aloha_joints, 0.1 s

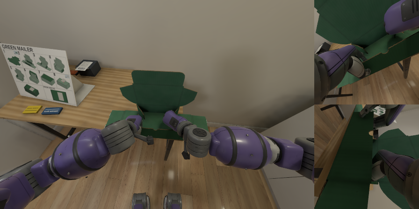R joints 65 49 -85 130 -16 -62 24, 440 -83 840, 67 -27 -70, 47 88 11, 0, tips 11 47 121, 16 57 127, 7 45 63, -10 43 56. L joints 45 37 -56 138 6 -99 64, 361 85 841, -4 -1 -100, -100 0 4, 7, tips 16 -40 122, 21 -63 123, 2 -60 125, -13 -63 122. Torso joints 431. Base. Head 0 52. Camera 160 0 1307, 62 0 -79, 0 -100 0
[0.794, 0.638, -0.974, 2.412, 0.109, -1.730, 1.123, 0.07, 0.016, -0.040, 0.122, 0.021, -0.063, 0.123, 0.002, -0.060, 0.125, -0.013, -0.063, 0.122, 1.135, 0.851, -1.491, 2.263, -0.283, -1.081, 0.425, 0.00, 0.011, 0.047, 0.121, 0.016, 0.057, 0.127, 0.007, 0.045, 0.063, -0.010, 0.043, 0.056, 0.431, 0.000, 0.000, 0.000, -0.001, 0.908]

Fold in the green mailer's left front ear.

[0.768, 0.681, -0.906, 2.402, 0.137, -1.699, 1.165, 0.10, 0.015, -0.040, 0.121, 0.021, -0.067, 0.123, 0.002, -0.063, 0.125, -0.013, -0.067, 0.122, 1.134, 0.849, -1.499, 2.247, -0.269, -1.070, 0.421, 0.00, 0.021, 0.080, 0.100, 0.027, 0.009, 0.096, 0.007, 0.045, 0.063, -0.010, 0.043, 0.056, 0.431, 0.000, 0.000, 0.000, 0.000, 0.907]
